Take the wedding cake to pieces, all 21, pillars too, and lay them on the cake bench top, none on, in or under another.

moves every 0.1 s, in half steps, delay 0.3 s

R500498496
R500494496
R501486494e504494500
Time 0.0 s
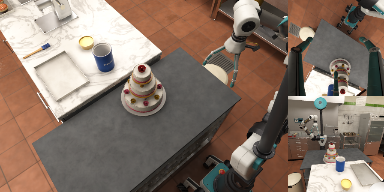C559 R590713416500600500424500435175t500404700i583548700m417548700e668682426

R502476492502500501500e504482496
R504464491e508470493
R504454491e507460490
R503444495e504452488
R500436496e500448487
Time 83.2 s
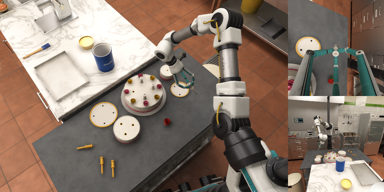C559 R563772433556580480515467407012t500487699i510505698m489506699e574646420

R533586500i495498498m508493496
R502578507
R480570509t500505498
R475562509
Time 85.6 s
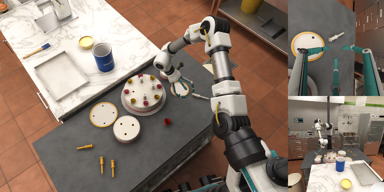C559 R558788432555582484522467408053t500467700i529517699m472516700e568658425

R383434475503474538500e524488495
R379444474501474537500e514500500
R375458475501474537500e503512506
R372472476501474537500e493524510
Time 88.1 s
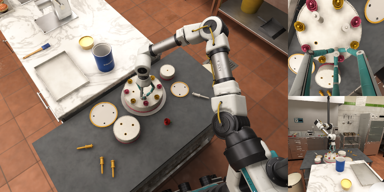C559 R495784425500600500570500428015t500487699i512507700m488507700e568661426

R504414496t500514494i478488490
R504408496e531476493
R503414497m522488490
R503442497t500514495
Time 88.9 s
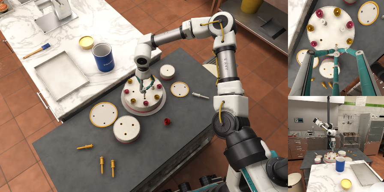C559 R495766425500600501570500428010t500490698i511506699m489506699e575654424

hold
R508470494493496502500t500511496i481491492m520490491
R518442492486492500500t500509497i483492493m518492493
R536410488476488502500t500508498i484493494m516492494
R555400483470484502500t500507498i485494494m515493494
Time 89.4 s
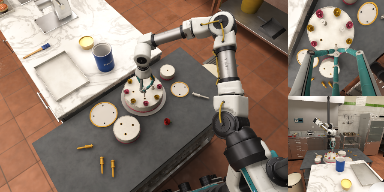C559 R495765425500600500570500428010t500490698i511506699m489506699e575654424

R578414472465482502500i486494495m514494494e587502492
R598440460462482503500t500507498m514494495e594512490
R613476453463482501500i487495495e597522490
R619506453465482502500t500506498m513495495
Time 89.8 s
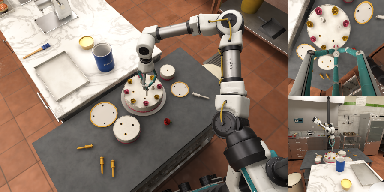C559 R500753423500599489574493433011t500489699i511506699m489506700e584651422

R612542457465480502500
R599570462463480501500
R583596468466482501500i488495495
R568610471466482501500
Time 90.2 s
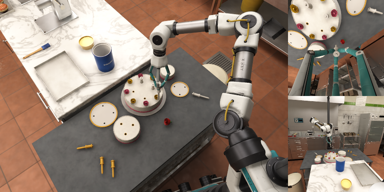C559 R517747414500595469581482444011t500489699i511506699m489506700e601653420

R564616473469484501500e502576521
R563616474469484501500
R560616474470484502500
R554614477470484502500
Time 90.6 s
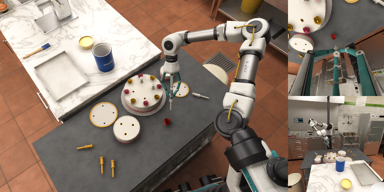C559 R533761408503587450587473458011t500489699i511507699m489506699e609661420

R542610479476486502500
R529604486483490501500e461572521
R514590502
R505576518
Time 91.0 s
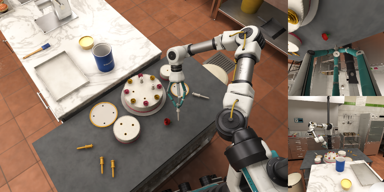C559 R543780403508576435590467472011t500489699i511507699m489506699e608674424

R499564527
R497558527
R496552521
R498546514t500506498m511495497
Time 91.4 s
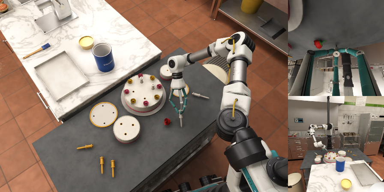C559 R547796402510570430591465479011t500489699i511507699m489506699e602684427

R499530507m509495498
R499516501
Rt500506498i487494495m505497500
Rt500507498i486493495m505496500
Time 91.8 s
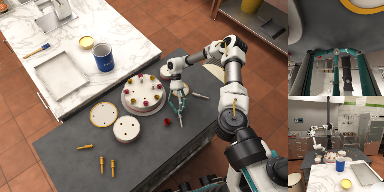C559 R547806407511570429591465479012t500488699i514507700m491507697e596690428

Rt500508498i486492495m506496500
Ri486491494
Rt500504499i493496498m503498500
R501496496t500500499i500500499m500499500
